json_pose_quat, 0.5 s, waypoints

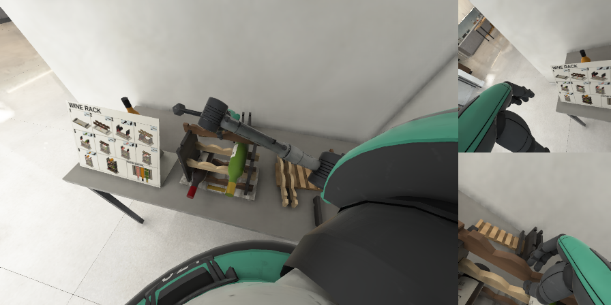R 471 -212 236, 10 -6 -99, 73 -68 12, 22, tips 15 28 125, 24 65 126, 7 65 126, -10 41 59, -22 41 53. L 484 356 567, 0 0 -100, -100 0 0, 96, tips 15 12 123, 21 -106 124, 4 -106 125, -13 -107 122, -28 -104 102. Base. Head -27 50. Camera 80 -35 657, 55 -29 -78, -45 -89 1
{"right": {"position": [0.471, -0.212, 0.236], "rotation": [0.049, 0.915, 0.400, 0.036], "gripper": 0.022, "thumb": [0.015, 0.028, 0.125], "index": [0.024, 0.065, 0.126], "middle": [0.007, 0.065, 0.126], "ring": [-0.010, 0.041, 0.059], "little": [-0.022, 0.041, 0.053]}, "left": {"position": [0.484, 0.356, 0.567], "rotation": [0.001, 0.707, -0.707, 0.000], "gripper": 0.096, "thumb": [0.015, 0.012, 0.123], "index": [0.021, -0.106, 0.124], "middle": [0.004, -0.106, 0.125], "ring": [-0.013, -0.107, 0.122], "little": [-0.028, -0.104, 0.102]}, "base": [0.000, 0.000, 0.000], "head": [-0.470, 0.873]}

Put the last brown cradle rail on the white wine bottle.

{"right": {"position": [0.470, -0.213, 0.251], "thumb": [0.015, 0.027, 0.125], "index": [0.024, 0.065, 0.125], "ring": [-0.010, 0.041, 0.064], "little": [-0.022, 0.040, 0.058]}, "left": {"position": [0.484, 0.355, 0.567]}, "head": [-0.468, 0.872]}
